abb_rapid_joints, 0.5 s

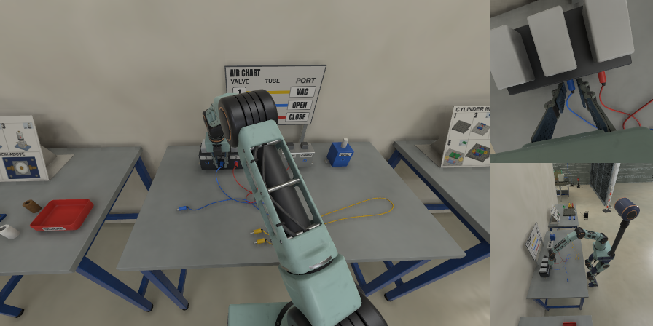R joints -23 54 -3 70 -2 45 23, 669 222 66, 21 0 -98, 0 -100 0, 28. Torso joints 394. Base. Head -2 43. Camera 3 132 686, 73 -3 -68, -3 -100 0
MoveAbsJ [-22.6,53.7,-3.1,70.0,-2.3,45.0,22.6], vmax, fine, tool0;
g_MoveTo 27.9;
Set_torso [394.0];
Set_base [0.0,0.0,0.0];
Set_head [-2.0,43.0];

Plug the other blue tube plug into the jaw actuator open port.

MoveAbsJ [-22.8,50.8,-2.9,72.5,-2.5,45.4,22.2], vmax, fine, tool0;
g_MoveTo 28.0;
Set_head [-1.9,43.1];
